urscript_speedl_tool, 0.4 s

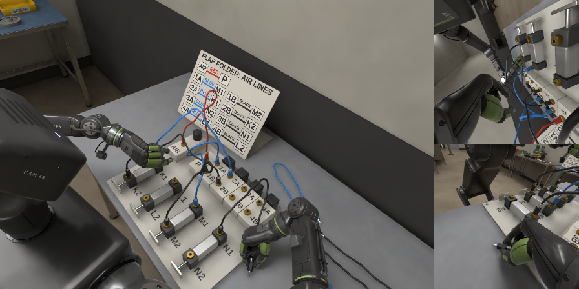R 144 816 321, -10 90 -43, -97 0 23, 1, tips 15 34 124, 16 56 124, 6 43 72, -10 40 64, -21 39 57. L -119 638 573, 87 34 35, -37 -1 93, 11, tips 15 -28 124, 15 -66 125, 6 -43 74, -10 -40 66, -21 -39 60. Base. Camera 826, 4 71 70, 100 -6 0

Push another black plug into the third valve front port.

speedl(in_tool([0.000, 0.000, 0.000, 0.00, 0.00, 0.00]), a=5) # right
rq_move(255) # right
set_thumb([0.001, 0.006, -0.004]) # right
set_index([0.002, -0.005, -0.004]) # right
set_middle([0.000, 0.001, -0.010]) # right
set_ring([0.000, 0.000, -0.010]) # right
set_little([0.002, 0.001, -0.006]) # right
speedl(in_tool([0.000, 0.000, 0.000, 0.00, 0.00, 0.00]), a=5) # left
rq_move(225) # left
set_thumb([0.000, 0.000, 0.000]) # left
set_index([0.000, 0.000, 0.000]) # left
set_middle([0.000, 0.000, 0.000]) # left
set_ring([0.000, 0.000, 0.000]) # left
set_little([0.000, 0.000, 0.000]) # left
set_base([0.000, 0.000, 0.000])
